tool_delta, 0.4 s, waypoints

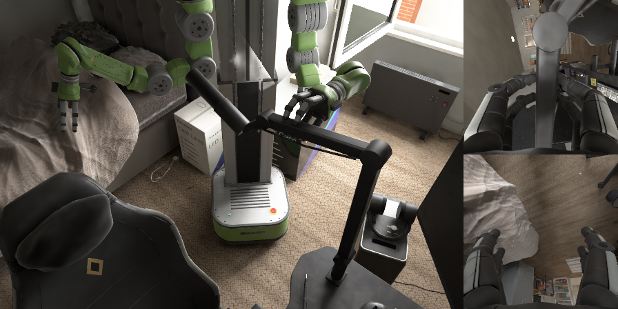R -631 769 961, -36 92 -16, 41 0 -91, 126, tips 18 -74 147, 18 74 147, -18 74 147, -18 -74 147. L 132 563 650, -75 5 -66, 15 98 -10, 28, tips 19 30 147, 18 -13 144, -18 -13 144, -18 30 147. Camera 1879, -3 72 70, 100 4 0

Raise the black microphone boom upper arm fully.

R501498499499501499500 L500475498504500495485t499468489i500524486m500524487r500457482
